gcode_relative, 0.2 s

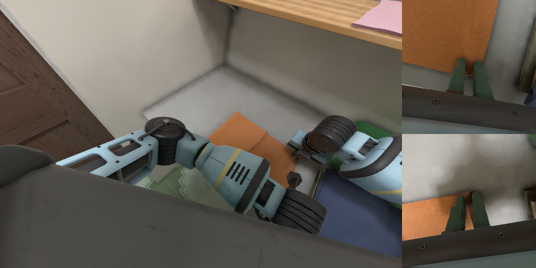R 510 -277 817, 25 -15 -96, -50 -87 0, 12. L 293 -165 817, 22 -13 -97, -50 -86 0, 13. Base. Head 14 55. Camera 179 18 1309, 56 14 -82, 24 -97 0

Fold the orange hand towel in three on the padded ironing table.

T1 G91 G1 X0.6 Y1.0 Z0.8 A0.4 B-0.1 C0.0 S9.2
T2 G91 G1 X0.7 Y1.7 Z-0.2 A-0.2 B0.3 C0.0 S8.3
